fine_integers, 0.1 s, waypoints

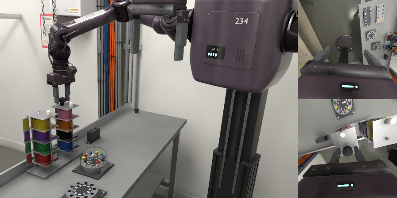R 293 -652 1077, 0 0 -100, 99 11 0, 44. L 443 -31 1364, 0 0 -100, 0 -100 0, 110. Base. Camera 879 317 1424, -74 -61 -29, -65 76 6
29276,-65249,107692,20999,23340,55,4429,44262,-3062,136371,-31387,5,41,11000,0,0,0

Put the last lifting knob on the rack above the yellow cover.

29306,-65221,108861,20939,23357,33,4429,44279,-3053,136348,-31398,11,22,11000,47,26,4
